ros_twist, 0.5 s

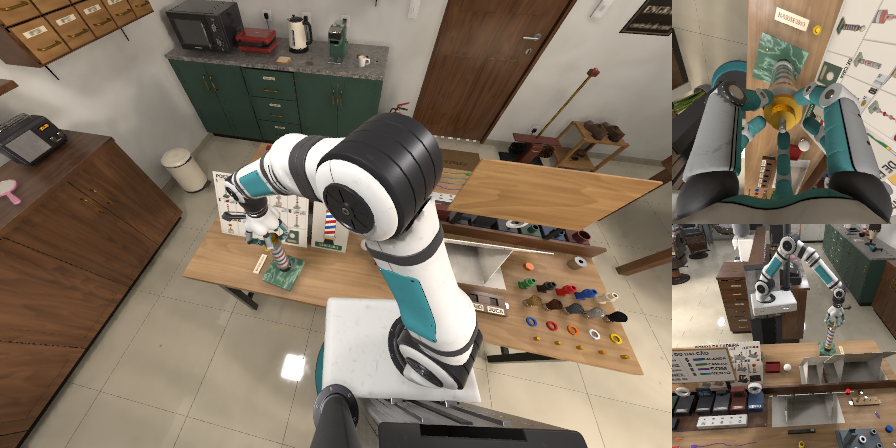R 374 421 285, 0 0 -100, 62 -78 0, 52, tips 0 -33 146, 32 -10 147, 20 28 147, -20 27 146, -30 -12 145. Base. Camera 11 192 936, 54 2 -84, 3 -100 0

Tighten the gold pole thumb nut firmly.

twist: {linear: {x: 0.000, y: 0.000, z: 0.000}, angular: {x: 0.00, y: 0.01, z: 1.94}}
gripper: {position: 0.048}
thumb: {thumb_x: 0.000, thumb_y: 0.000, thumb_z: 0.000}
index: {index_x: -0.003, index_y: 0.001, index_z: -0.001}
middle: {middle_x: -0.004, middle_y: -0.005, middle_z: -0.001}
ring: {ring_x: 0.005, ring_y: -0.004, ring_z: 0.000}
little: {little_x: 0.011, little_y: 0.001, little_z: -0.001}
cmd_vel: {linear: {x: 0.000, y: 0.000}, angular: {z: 0.000}}
